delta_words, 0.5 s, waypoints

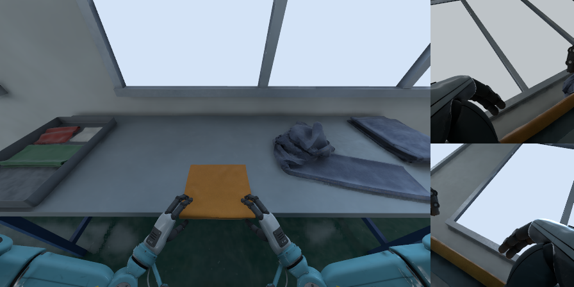R 107 488 223, -51 48 71, -15 -87 48, 69, tips 15 6 124, 21 89 125, 4 91 125. L -96 487 222, 50 49 71, -15 86 -48, 71, tips 15 -4 124, 21 -90 126, 4 -90 125. Base. Head 0 40. Camera 502, 0 64 77, 100 0 0

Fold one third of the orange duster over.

R right 2 up 8 away 4 tipaway 0 close 17t500509500i500490500m500491500 L left 2 up 9 away 4 tipaway 0 close 20t500491500i500514500m500510500
